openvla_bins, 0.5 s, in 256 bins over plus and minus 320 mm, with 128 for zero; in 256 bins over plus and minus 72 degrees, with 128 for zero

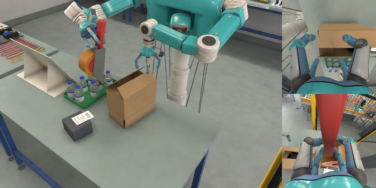R -179 -216 1069, 59 75 -29, -80 60 -6, 27, tips 0 -20 122, 20 0 122, 0 20 122, -21 0 122. L 34 -144 1289, -2 79 62, 1 62 -79, 90, tips 0 52 123, 52 0 123, 0 -51 123, -52 0 123. Base. Camera 969, 1 -79 -61

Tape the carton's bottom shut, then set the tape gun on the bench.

128 130 125 130 134 122 24 128 128 128 128 128 128 128 128 128 128 128 128 128 128 128 128 128 128 182 128 128 128 128 128 128 128 128 128 128 128 128 128 128 128
